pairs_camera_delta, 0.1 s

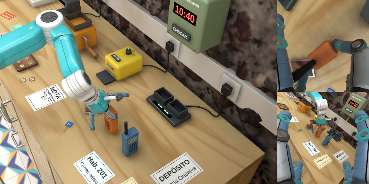R -213 252 611, 14 -64 76, 92 37 14, 126, tips 0 -73 123, 72 0 123, 0 72 123, -72 0 123. L -99 69 1077, 38 43 82, 59 57 -57, 45, tips 0 28 122, 83 0 119, 0 -30 122, -84 0 118. Camera 905, 2 -72 -70

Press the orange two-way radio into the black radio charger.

R: position x=+0 y=+0 z=+0 | L: position x=+0 y=-2 z=-2 grip=-15 thumb thumb_x=+0 thumb_y=-33 thumb_z=-19 index index_x=-2 index_y=+0 index_z=+1 middle middle_x=+0 middle_y=+45 middle_z=-31 ring ring_x=+3 ring_y=+0 ring_z=+1
